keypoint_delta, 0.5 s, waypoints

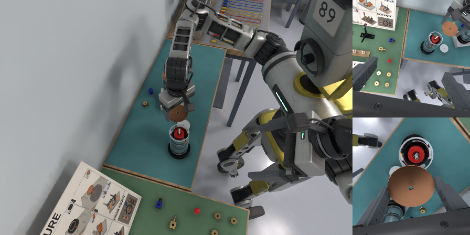R 0 638 437, 0 100 1, -78 1 -63, 75. L 181 442 198, -56 80 21, 35 0 94, 110. Base. Camera 867, 0 84 54, 100 1 0

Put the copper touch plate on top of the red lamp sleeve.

R500514495490501491509500506 L500500501500500499501500499 B500500500
